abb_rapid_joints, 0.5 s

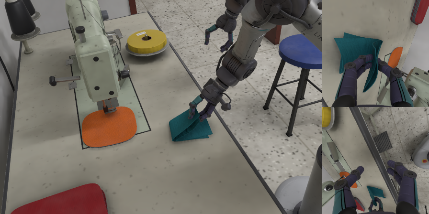R joints 117 18 66 91 -83 -58 -131, 417 -22 112, 39 16 -91, -84 -35 -42, 39, tips 0 -25 96, 8 25 97, -8 25 97. L joints 136 5 14 119 -108 -47 -32, 377 228 50, 49 50 -71, 51 50 70, 1, tips 0 4 97, 8 -9 96, -8 -9 96. Torso joints 212. Camera 109 777 594, 42 -64 -64, -87 -48 -10
T_ROB_R: MoveAbsJ [117.0,17.9,65.8,91.0,-83.0,-58.2,-131.0], vmax, fine, tool0;
T_ROB_R: g_MoveTo 39.3;
T_ROB_R: Set_thumb [0.0,-25.4,95.7];
T_ROB_R: Set_index [7.6,25.3,96.9];
T_ROB_R: Set_middle [-7.6,24.9,96.9];
T_ROB_L: MoveAbsJ [136.3,4.7,13.6,119.1,-107.9,-47.0,-31.7], vmax, fine, tool0;
T_ROB_L: g_MoveTo 1.1;
T_ROB_L: Set_thumb [0.0,3.6,96.6];
T_ROB_L: Set_index [7.6,-8.7,96.1];
T_ROB_L: Set_middle [-7.6,-8.9,95.7];
Set_torso [212.1];

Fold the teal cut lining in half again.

T_ROB_R: g_MoveTo 39.8;
T_ROB_R: Set_thumb [0.0,-25.7,95.7];
T_ROB_R: Set_index [7.6,25.6,97.0];
T_ROB_R: Set_middle [-7.6,25.1,96.9];
T_ROB_L: MoveAbsJ [135.6,4.9,13.3,119.7,-110.3,-47.1,-30.0], vmax, fine, tool0;
T_ROB_L: g_MoveTo 0.5;
T_ROB_L: Set_thumb [0.0,-9.1,89.4];
T_ROB_L: Set_index [7.6,-1.2,92.7];
T_ROB_L: Set_middle [-7.6,-1.8,92.6];
